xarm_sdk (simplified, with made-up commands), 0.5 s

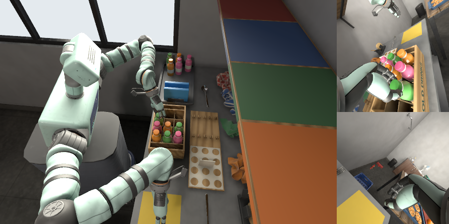R 441 -444 941, -2 -13 -99, -14 -98 13, 11, tips 13 27 105, 18 51 105, 3 52 105. L 441 12 908, 1 0 -100, -60 80 0, 21, tips 12 -21 104, 17 -55 105, 3 -55 106. Base. Camera 449 -569 1645, 5 63 -77, 100 -6 1
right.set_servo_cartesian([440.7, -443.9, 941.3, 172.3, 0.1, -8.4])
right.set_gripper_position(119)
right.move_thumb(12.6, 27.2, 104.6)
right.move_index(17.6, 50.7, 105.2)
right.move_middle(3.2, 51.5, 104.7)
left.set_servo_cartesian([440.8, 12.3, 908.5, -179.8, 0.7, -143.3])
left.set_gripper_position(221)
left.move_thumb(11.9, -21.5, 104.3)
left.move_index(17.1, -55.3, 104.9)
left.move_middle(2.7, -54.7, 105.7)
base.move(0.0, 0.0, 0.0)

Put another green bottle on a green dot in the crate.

right.set_servo_cartesian([440.8, -443.8, 941.3, 172.2, 0.1, -8.4])
right.set_gripper_position(112)
right.move_thumb(12.4, 27.3, 104.6)
right.move_index(17.3, 51.1, 104.6)
left.set_servo_cartesian([440.8, 12.3, 908.9, -179.7, 0.7, -143.3])
left.set_gripper_position(283)
left.move_thumb(11.8, -17.8, 104.5)
left.move_index(17.4, -58.4, 105.0)
left.move_middle(2.6, -57.8, 105.9)
